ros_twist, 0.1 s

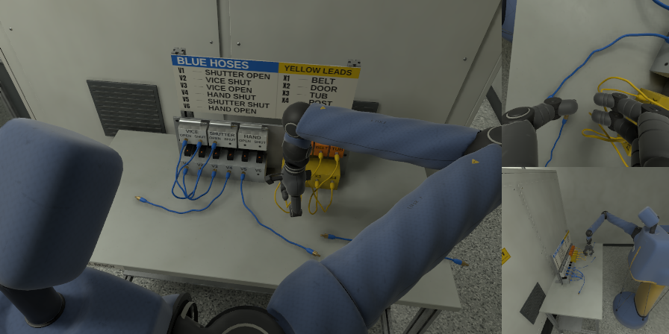R 681 -290 137, 10 -1 -100, 96 25 9, 22, tips 0 -23 159, 15 22 160, -15 21 160. Base. Camera -105 -270 1073, 70 10 -71, 14 -99 0

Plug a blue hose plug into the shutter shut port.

twist: {linear: {x: -0.165, y: -0.179, z: -0.124}, angular: {x: 0.06, y: 0.18, z: -1.41}}
gripper: {position: 0.022}
thumb: {thumb_x: 0.000, thumb_y: 0.000, thumb_z: 0.000}
index: {index_x: 0.000, index_y: 0.000, index_z: 0.000}
middle: {middle_x: 0.000, middle_y: 0.000, middle_z: 0.000}
cmd_vel: {linear: {x: 0.000, y: 0.000}, angular: {z: 0.00}}
